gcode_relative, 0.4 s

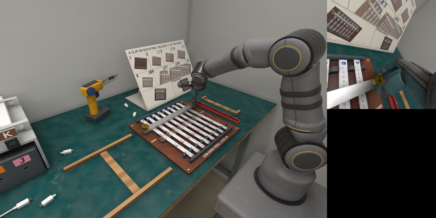R 502 -96 35, 0 0 -100, 60 -80 0, 19, tips 12 22 104, 18 55 105, 3 53 105. Base. Camera 58 531 450, 62 -59 -52, -68 -73 2

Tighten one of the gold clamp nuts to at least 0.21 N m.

G91 G1 X0.0 Y0.1 Z-0.5 A-0.1 B0.2 C-13.8 S4.9
M100 (thumb) 0.5 -0.5 0.9
M100 (index) -0.1 -1.0 -0.6
